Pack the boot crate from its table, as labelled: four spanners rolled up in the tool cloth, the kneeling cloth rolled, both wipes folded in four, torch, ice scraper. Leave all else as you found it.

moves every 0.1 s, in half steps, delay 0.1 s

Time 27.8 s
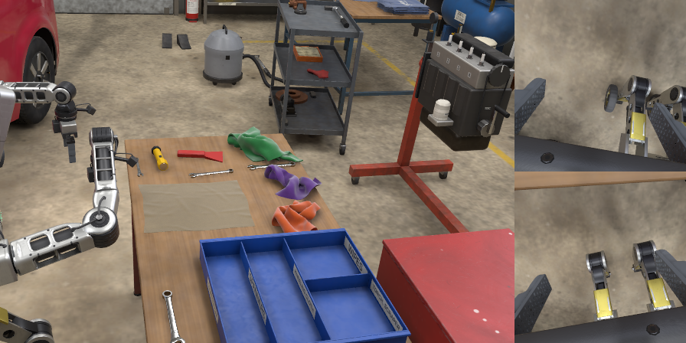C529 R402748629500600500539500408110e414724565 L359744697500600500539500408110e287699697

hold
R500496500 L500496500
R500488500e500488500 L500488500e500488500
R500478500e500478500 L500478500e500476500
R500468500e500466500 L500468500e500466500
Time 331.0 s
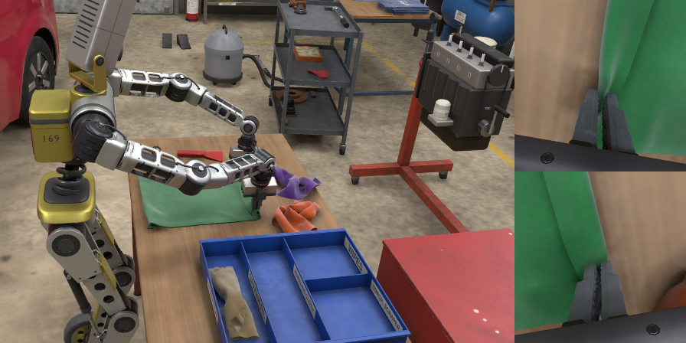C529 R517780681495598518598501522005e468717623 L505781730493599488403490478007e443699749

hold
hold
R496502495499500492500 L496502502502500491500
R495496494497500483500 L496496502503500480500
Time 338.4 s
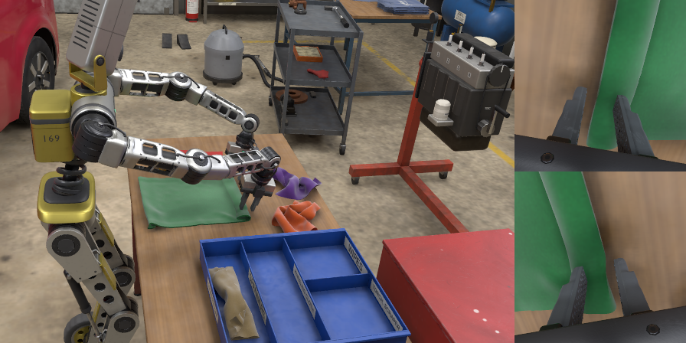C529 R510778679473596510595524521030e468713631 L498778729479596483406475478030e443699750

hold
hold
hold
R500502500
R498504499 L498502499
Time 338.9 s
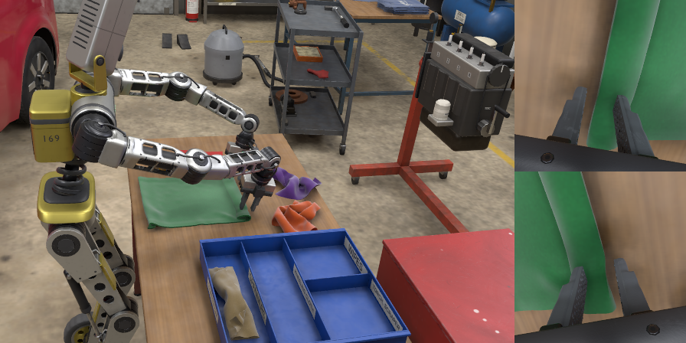C529 R510778679473596510595524521030e468713631 L498778729479596483405476478030e443699750

R497504500 L498504499
R499504502 L498506499
R499504502 L500506500
R499504502 L500504500
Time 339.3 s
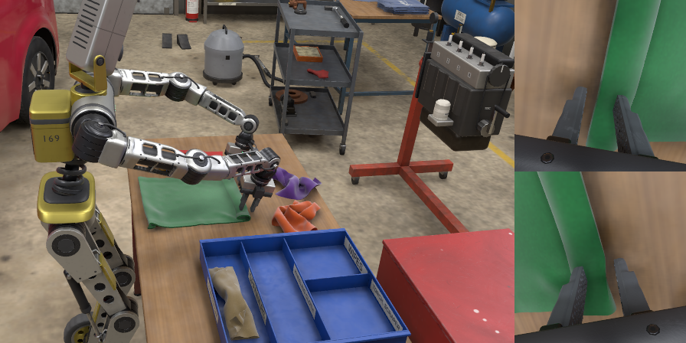C529 R509779679473596510595524521030e467713631 L497779729479596483405476478030e443699750

R498506499 L498504499
R498506499 L500504497
R498504499500500500494 L498504499500500500494
R496502499 L494504498
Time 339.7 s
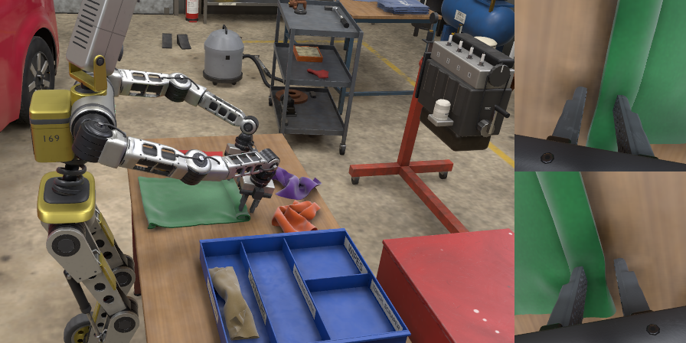C529 R509780679473596510595524521030e467714631 L497780729479596483405476478030e443700750

R493500500499500502488 L491502498500500500494
R493498500 L494502498
R493500500500500500491 L494502498500500500492
R492502497500500500491 L492502497
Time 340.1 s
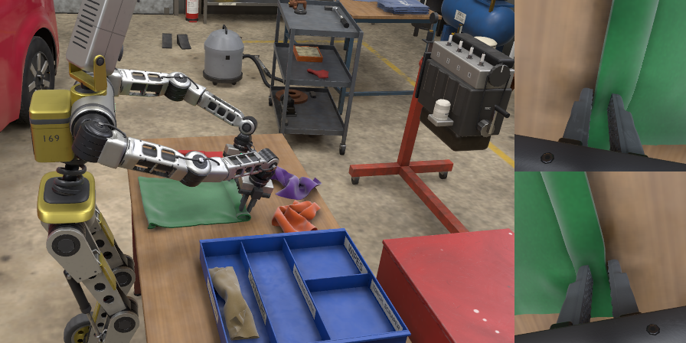C529 R508780679473596509595525521009e467714630 L496780728479596483405476478010e442699751

R492502497500500500497 L492500497500500500497
R493502500 L493502500
R493502500 L493502500
R494502498 L494502498
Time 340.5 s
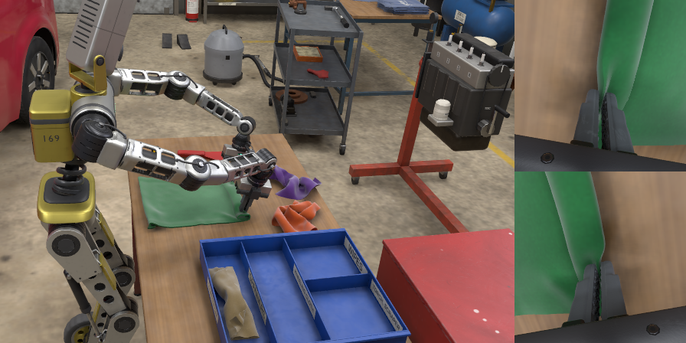C529 R506780679473596510595524521005e467716627 L495780728479596483405476478006e441699753

R495504496 L494502498
hold
hold
hold
R500498500502500487500 L502496501502500487500
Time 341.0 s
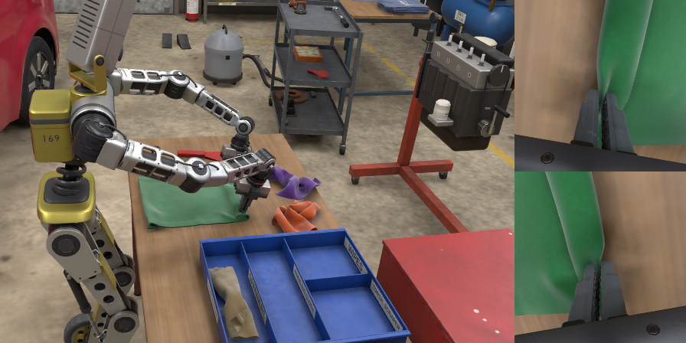C529 R506780679473596510595524521005e467717626 L494780728480596483405476478006e441699754

R500492497505500474500 L502490501505500474500
R498490496505500469500 L499486502506500468500
R500488497506500468500 L497484500506500468500
R498488499508500469500 L498484499505500469500
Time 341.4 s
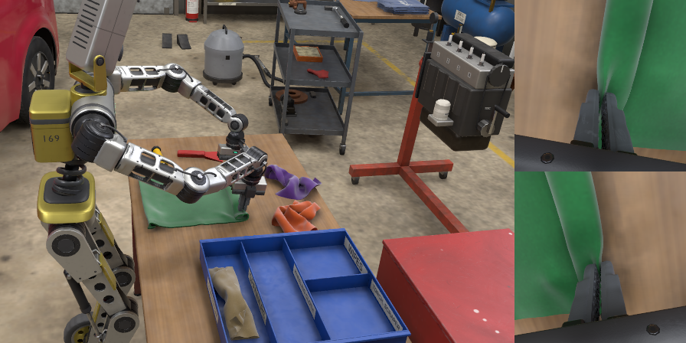C529 R506778678488599512597509522005e467721616 L494779728494599486403491478005e436694762

R494486498508500469500 L496486499505500469500
R492486497508500469500 L491486498508500469500e473470530
R491486498508500469500 L491486498508500469500e478470523
R490488497507500470500 L491490496507500470500
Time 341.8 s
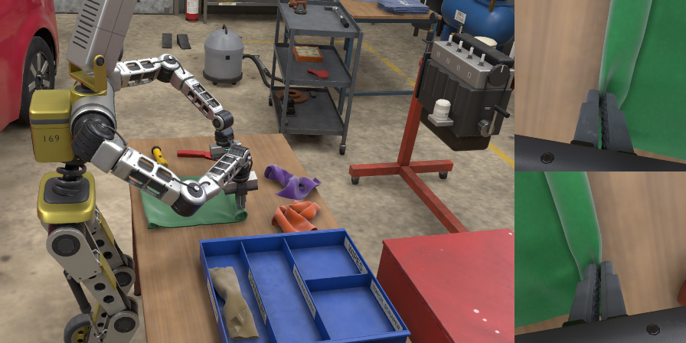C529 R505775678511598517597485521004e465724604 L493775728518598490404515478005e430688770

R487492498506500472500 L488492496507500470500
R484494498506500472500 L485494497506500472500
R484494498507500473500 L485494497506500472500
R485496497507500473500 L485496497507500473500
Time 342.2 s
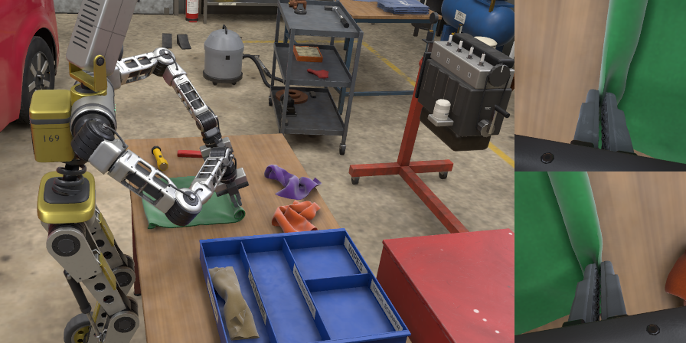C529 R502773677532592521591464520004e463727597 L490773727539592494409537479005e425686774

R485500497506500475500 L485498497506500475500
R484502498506500475500 L485500497505500476500
R484502495505500476500 L484504498505500476500
R484504495505500479500 L485504497507500478500
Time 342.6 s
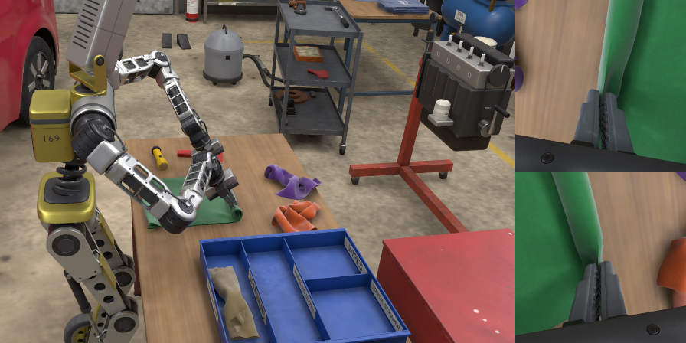C529 R499773677549583525582446518004e459730592 L486773726555584498418554481005e420691778

R485506497505500479500 L484506495505500479500
R485510497504500481500 L484508495504500481500
R485512497503500485500 L484510495505500484500
R484512498502500487500 L485512497503500485500e494522498
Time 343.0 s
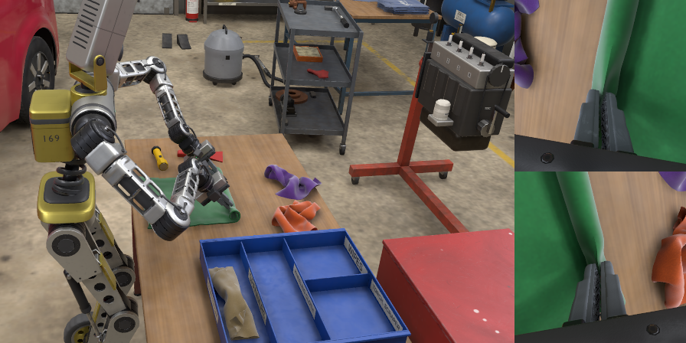C529 R495774676561574528573433516004e455734589 L483774725567574501427566483005e416697780

R484512498502500487500 L485512497502500487500
hold
hold
R500500500501500498500 L500500500501500498500
